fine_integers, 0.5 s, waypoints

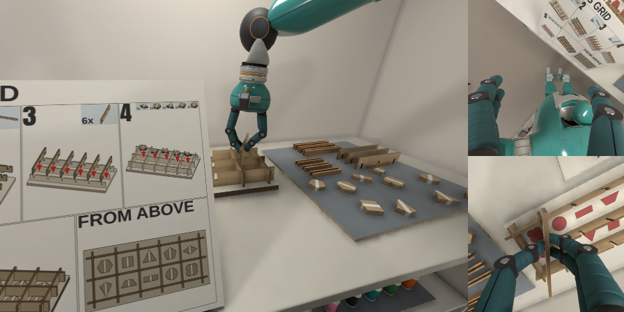R 425 -363 114, 8 5 -100, 83 55 9, 0, tips 0 -7 145, 12 9 147, -12 10 146. L 339 154 454, 0 0 -100, 0 -100 0, 126, tips 0 75 145, 12 -74 147, -12 -74 147. Base. Head -46 25. Camera 171 -66 267, 63 -65 -42, -72 -70 0
42475,-36333,11393,14630,27266,1217,0,0,-744,14470,1151,925,14658,-1152,961,14616,33850,15394,45360,-31402,-1,17,12610,0,7514,14544,1151,-7406,14655,-1152,-7406,14655,0,0,0,-7985,4376

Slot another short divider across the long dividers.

47331,-30350,10667,9209,29687,1508,0,0,1360,13267,1151,-1069,13661,-1151,-853,13705,33834,15395,45421,-31406,4,-1,12610,0,7515,14544,1152,-7405,14655,-1151,-7405,14654,-3,-2,0,-7974,4371
